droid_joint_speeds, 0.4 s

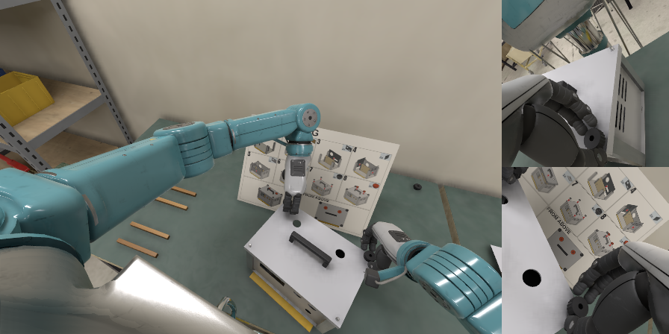R joints 31 35 -55 124 18 -82 47, 396 -110 1006, 0 0 -100, 96 30 0, 24, tips 14 26 123, 24 65 124, 6 66 124. L joints 65 14 -68 54 93 -103 -114, 444 108 1007, 0 0 -100, 89 45 0, 27, tips 15 -26 124, 24 -68 125, 7 -68 125. Torso joints 459. Base. Head 28 48. Camera 97 37 1515, 59 32 -74, 47 -88 0

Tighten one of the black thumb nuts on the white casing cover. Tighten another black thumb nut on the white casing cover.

[0.55, 0.31, -0.27, -0.54, 1.87, 0.86, -2.42, 0.73, 0.002, -0.001, -0.001, 0.000, 0.006, 0.003, 0.000, 0.005, 0.003, -0.48, 0.67, 0.36, 1.13, -0.23, 1.09, 2.00, 0.72, 0.000, 0.000, 0.000, 0.000, 0.000, 0.000, 0.000, 0.000, 0.000, 0.000, 0.000, 0.000, 0.000, 0.00, 0.00]
